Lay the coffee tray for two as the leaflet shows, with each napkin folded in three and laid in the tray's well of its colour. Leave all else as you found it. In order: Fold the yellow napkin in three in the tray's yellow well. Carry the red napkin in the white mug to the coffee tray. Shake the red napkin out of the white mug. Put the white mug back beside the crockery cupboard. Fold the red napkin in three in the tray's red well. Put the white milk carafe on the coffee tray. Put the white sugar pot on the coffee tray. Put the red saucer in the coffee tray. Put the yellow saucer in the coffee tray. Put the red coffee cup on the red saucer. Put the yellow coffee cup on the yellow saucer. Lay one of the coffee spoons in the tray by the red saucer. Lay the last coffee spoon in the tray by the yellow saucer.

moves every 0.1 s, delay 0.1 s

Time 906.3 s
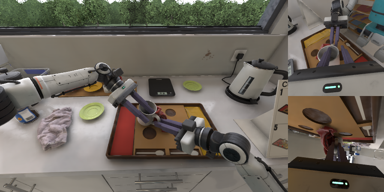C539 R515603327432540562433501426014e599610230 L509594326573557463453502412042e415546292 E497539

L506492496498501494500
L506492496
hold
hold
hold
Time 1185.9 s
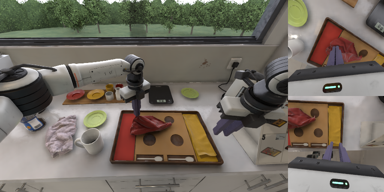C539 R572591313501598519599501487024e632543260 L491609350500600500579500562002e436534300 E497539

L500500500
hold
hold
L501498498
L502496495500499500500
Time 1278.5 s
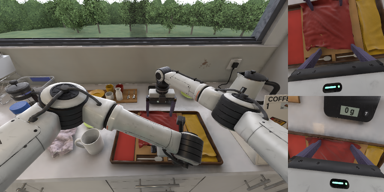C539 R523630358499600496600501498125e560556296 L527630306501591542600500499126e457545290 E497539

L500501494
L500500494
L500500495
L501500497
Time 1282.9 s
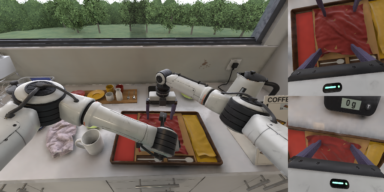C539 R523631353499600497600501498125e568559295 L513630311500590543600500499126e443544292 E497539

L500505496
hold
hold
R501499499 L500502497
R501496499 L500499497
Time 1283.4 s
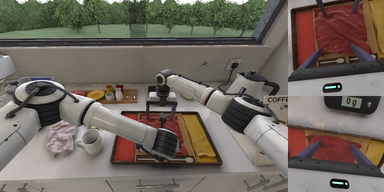C539 R523631352499600496600501498125e568559294 L513630310500590543600500499126e443544292 E497539

R500491500 L500494499
R499487501500500500483 L500488501499501500490
R495488502501500500500 L499489502495501500482
R491492503501500500460 L498493504491500500460
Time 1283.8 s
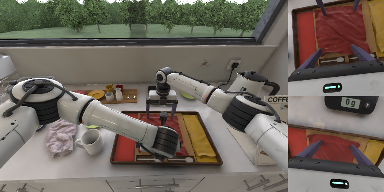C539 R524628360499600496600501499125e570558303 L514628318500591541600500499126e443543299 E497539

R487495504501500500460 L497497506488500500460
R486497505502500499460 L497499506486500500460
R486499506503500499464 L497501505485500501474
R487500506502500500471 L497503504486500500491
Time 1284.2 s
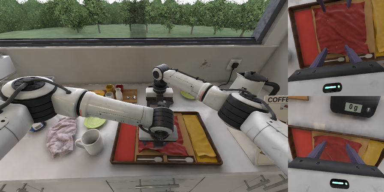C539 R518626362500600499600500499085e564557304 L513627320499597523600501499060e440544299 E497539

R490502505 L499505503489500500500
R494505504501500500466 L499508502493500500496
R496508503 L500510500495500500500
R496508502500499500497 L500511499496500500496
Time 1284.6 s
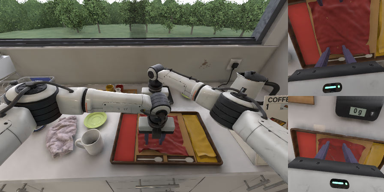C539 R515628364500600500600500499051e559558304 L513630321499600508600501499052e441547299 E497539

R497507502 L500508497497500500500
R498505501 L500505496498500500500
R499504500 L500503495
R500503500 L499502493
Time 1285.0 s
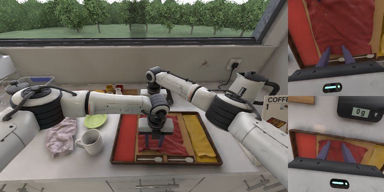C539 R513630365500600500600500500048e557558304 L513633320499600504600501499048e442549299 E497539

R500503500 L499502492
R500502500 L500502493
R500502500 L500502495
L499502496
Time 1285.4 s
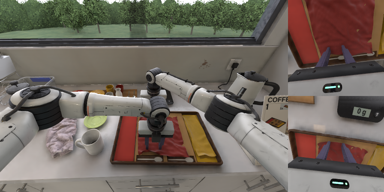C539 R512630357500600500600500499048e555557295 L511632309500600504600500498048e439547291 E497539

hold
hold
hold
R500501500
R500502498 L500503499
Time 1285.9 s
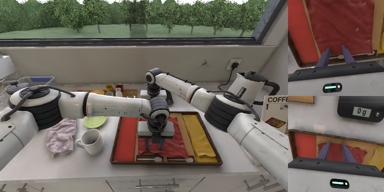C539 R512630357500600500600500499048e555557295 L511632308500600504600500498048e439547291 E497539

R501503497
R501504499
R500504500
R500504500
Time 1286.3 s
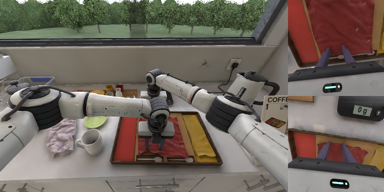C539 R513631356500600500600500499048e556558295 L511632308500600504600500498048e439547292 E497539

L499504500
hold
R500504500500500500494 L499504500500500500494
hold
L499503500
hold
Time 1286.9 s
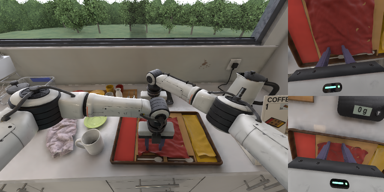C539 R513631356499600501600501499045e557558295 L511632309500600504600500498048e439547292 E497539

hold
L500504500
R500504500500500500495 L500504500500500500496
hold
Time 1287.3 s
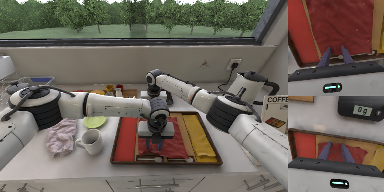C539 R512631356499600501600501499038e557558295 L511632308500600504600500498038e439547292 E497539

L499503500
hold
R500504500499501500495 L499503500500499500494
hold
R500504500500500500500 L500504500
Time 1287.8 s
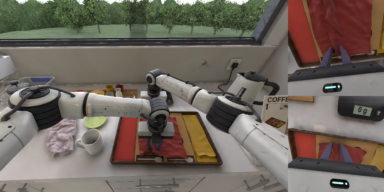C539 R512631356499600500600501498033e556558295 L511632308500600504600500498032e439547292 E497539

hold
R501504500500500500496 L500503500499500500496
hold
L499504500
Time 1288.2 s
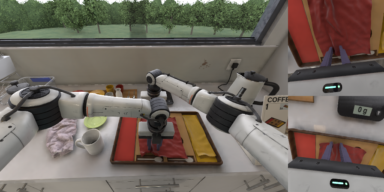C539 R512631356499600501600501499029e557558295 L511632308500600504600500498029e439548292 E497539

hold
R500504500499500500495 L499503500500500501495
hold
L500504501500500500500
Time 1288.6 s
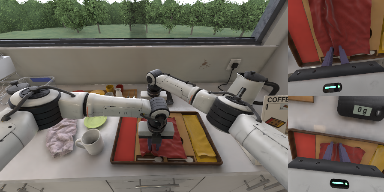C539 R513631356499600501600501499024e556558295 L511632308499600504600501498024e439547292 E497539

hold
R500504500500500500495 L499504500500500500495
hold
L499503501
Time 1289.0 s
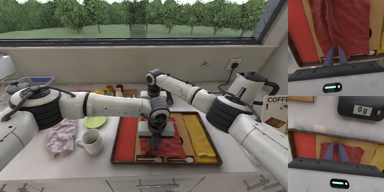C539 R513631356499600501600501499019e557558295 L511632308500600504600500498019e439548292 E497539

hold
R500504500500500500495 L499503500500500500495
L499504500
hold
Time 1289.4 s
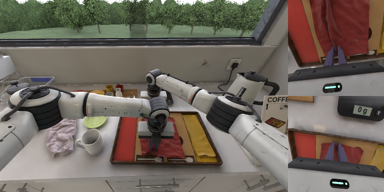C539 R512631356499600501600501499014e557558295 L511632308500600504600500498014e439548292 E497539

hold
R500504500499500500495 L499503501500500501496
hold
L500504501
hold
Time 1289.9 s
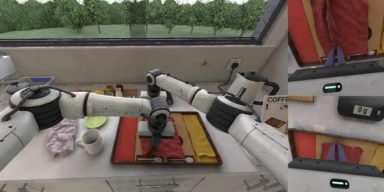C539 R512631356499600501600501499009e556558295 L511632308499600504600501498010e439547292 E497539

R500504500500500500497 L499504500500500500497
L499503500
L499503500500499500503
L499504501
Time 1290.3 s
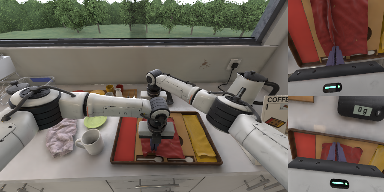C539 R512631356499600501600501499006e557558295 L511632308500600504600500498004e439547292 E497539

L499504500500500500495
hold
hold
hold
L499503500
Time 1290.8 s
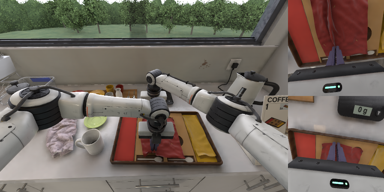C539 R512631356499600501600501499006e557558295 L511632308500600504600500498002e439548292 E497539

hold
hold
L499504500
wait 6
L499503500
hold
L499504501
hold
hold
L499503500
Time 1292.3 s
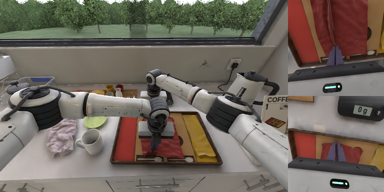C539 R512631356499600501600501499006e557558295 L511632308500600504600500498002e439548292 E497539

hold
L499504501
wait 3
L499503500
hold
hold
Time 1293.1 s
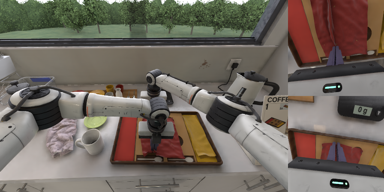C539 R512631356499600501600501499006e557558295 L511632308500600504600500498002e439548292 E497539

L499504501
hold
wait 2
L499503500
hold
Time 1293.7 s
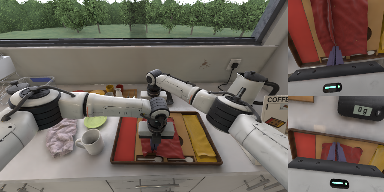C539 R512631356499600501600501499006e557558295 L511632308500600504600500498002e439548292 E497539

L499504501
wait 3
L499503500
hold
hold
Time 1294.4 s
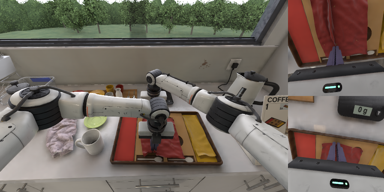C539 R512631356499600501600501499006e557558295 L511632308500600504600500498002e439547292 E497539

L499504500
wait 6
L499503500
hold
L499504501
hold
hold
L499503500
hold
hold
R500502501 L498501501500500501500
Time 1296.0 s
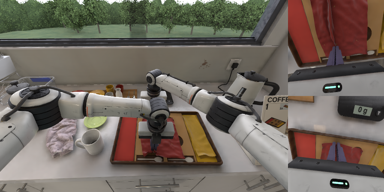C539 R512631356499600501600501499006e557558295 L511632308500600504600500498002e439547292 E497539

R499498501501500501500 L498497501500500502500
R498491501502500503500 L497491500501499504500
R497484502503500505500 L497484500501499505500
R494481502504500505500 L495481500501499505500
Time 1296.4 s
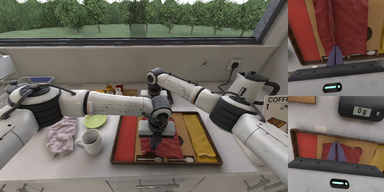C539 R513629364495600504600505500006e563559304 L511629316495600505600505500002e442546299 E497539

R492481501503501505500 L493482500501499506500
R490482501502500507500 L491483500501499507500
R488483501501499508500 L489483500500500508500
R487484500500500508500 L487483500500500508500
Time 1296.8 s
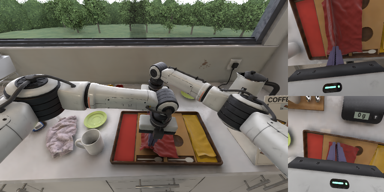C539 R508621365486599507599514500006e567558304 L508621316485599506599515501002e445540299 E497539

R486485500499500508500 L486484500500499508500
R484487500500499508500 L484486499500499508500
R482489500500499507500 L483489500500500508500
R481493500500500506500 L481492500500500507500
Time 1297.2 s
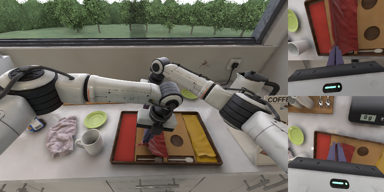C539 R502615365474596507597526501006e567558304 L501615316474596506596526501002e445536299 E497539

R480495500500500506500 L480495500499499506500
R480497500500500506500 L479497500499499506500
R479498500500500505500 L479498500500500506500
R478499500500500504500 L479499500500500504500
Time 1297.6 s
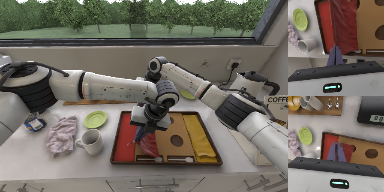C539 R493613365466594506594534501006e563559304 L492613316465594505594535502002e443534299 E497539

R479499501 L479499500500500503500
R480500501501500502500 L480500500500500502500
R482500501 L482500501
R487500500500500501500 L486500501500499501500
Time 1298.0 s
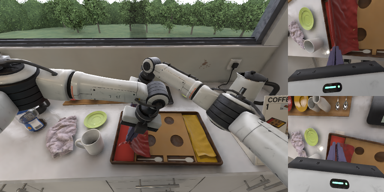C539 R484613365463593507593537501006e557558304 L483613316463593506593537502002e436533299 E497539

R491499500 L491500500
L496500500500500501500
hold
hold
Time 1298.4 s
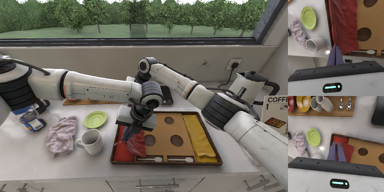C539 R481613365463593507593537501006e555558304 L480613316462592505592538502002e434533298 E497539

hold
hold
hold
L500500499
hold
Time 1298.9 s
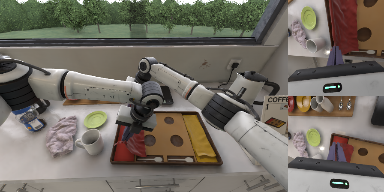C539 R482613365463593507593537501006e555558304 L480613316462592505592538502002e434533298 E497539

hold
hold
R498500500 L499499499
R496500500 L496499499
R492499500 L492499500
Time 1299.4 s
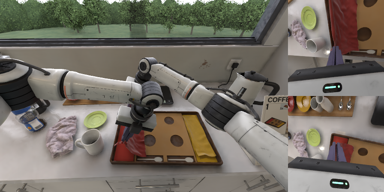C539 R481613365463593507593537501006e554557304 L480613316462592506592538502002e433533298 E497539

R489499500 L489500500
R486499500501499501500 L487500500
R486499500 L486499499
R486499500 L487499499
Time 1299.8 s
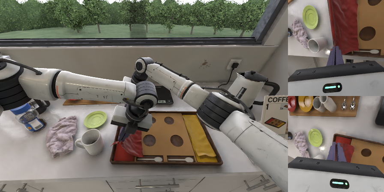C539 R476612365462592507593538502006e549556303 L475613316462592506593538502002e428532298 E497539

R488499500 L488500500
R491499500 L491500500
R494499500 L494499500
L498499500500500500500
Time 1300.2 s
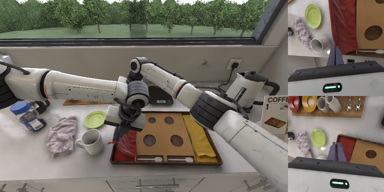C539 R470611357462592507593538501006e543554294 L469611308462592506593538501002e423530289 E497539

L499500500
hold
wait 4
R500501500 L501501500
R500503500 L501503500
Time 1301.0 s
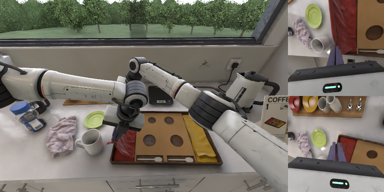C539 R471612365462592507593538502006e544555303 L470612316462592505593538502002e424532297 E497539

R500506500500500501500 L501506500
R501509500 L501509500
R501510501500500501500 L501510500500501501500
R501509501500500501500 L502510500
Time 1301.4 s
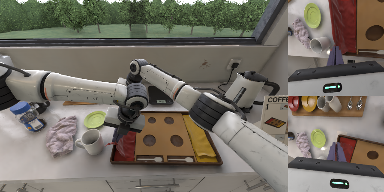C539 R470613357461592507592539501006e543556294 L469614308462592506592538501002e424532290 E497539

R502509500500500502500 L503510500500500501500
R504509500500500503500 L504509500500500502500
R505508500500500503500e513507502 L505508500500500503500
R505507499500500503500 L505507499500500503500
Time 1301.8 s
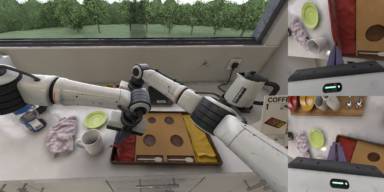C539 R471617357458591507591542501006e547559294 L471618308460591506591541501002e428535291 E497539

R504505499 L503505499500500502500
R502503500500500501500 L502503500
R500502500 L501502500500500501500
hold
